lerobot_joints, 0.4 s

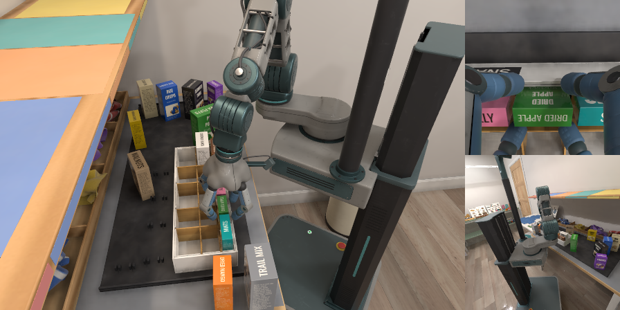R joints -13 -90 21 114 7 42 15, 170 401 96, 8 6 -100, 11 99 6, 58, tips 0 -39 157, 39 0 157, 0 39 157, -38 0 157. Torso joints 591. Base. Camera -158 868 704, 42 -66 -62, -85 -53 -1
{"j1.pos": -13.3, "j2.pos": -89.8, "j3.pos": 21.3, "j4.pos": 114.0, "j5.pos": 6.8, "j6.pos": 42.4, "j7.pos": 14.8, "grip.pos": 36, "thumb_x.pos": 0.0, "thumb_y.pos": -38.7, "thumb_z.pos": 157.3, "index_x.pos": 38.8, "index_y.pos": 0.0, "index_z.pos": 157.2, "middle_x.pos": 0.0, "middle_y.pos": 38.8, "middle_z.pos": 157.3, "ring_x.pos": -38.4, "ring_y.pos": 0.0, "ring_z.pos": 157.3, "t1.pos": 591.0, "forward.pos": 0.0, "left.pos": 0.0, "turn_left.pos": 0.0}

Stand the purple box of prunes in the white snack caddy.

{"j1.pos": -10.8, "j2.pos": -90.1, "j3.pos": 12.4, "j4.pos": 115.2, "j5.pos": 6.0, "j6.pos": 49.8, "j7.pos": 10.8, "grip.pos": 46, "thumb_x.pos": 0.0, "thumb_y.pos": -46.0, "thumb_z.pos": 157.3, "index_x.pos": 45.8, "index_y.pos": 0.0, "index_z.pos": 157.2, "middle_x.pos": 0.0, "middle_y.pos": 46.1, "middle_z.pos": 157.3, "ring_x.pos": -45.7, "ring_y.pos": 0.0, "ring_z.pos": 157.3, "t1.pos": 591.0, "forward.pos": -0.1, "left.pos": 0.0, "turn_left.pos": 0.0}
